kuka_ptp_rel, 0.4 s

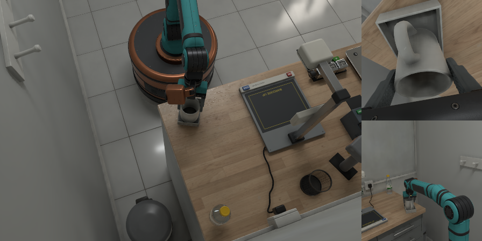R joints 12 -1 100 -7 57 16, 721 -164 77, 37 -18 -91, 44 90 0, 79. Camera 1198 -386 1208, -35 14 -92, 33 94 1

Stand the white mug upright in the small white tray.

PTP_REL {A1 0.05, A2 -0.02, A3 0.10, A4 0.03, A5 -0.10, A6 -0.03}
GRIP(109.6)
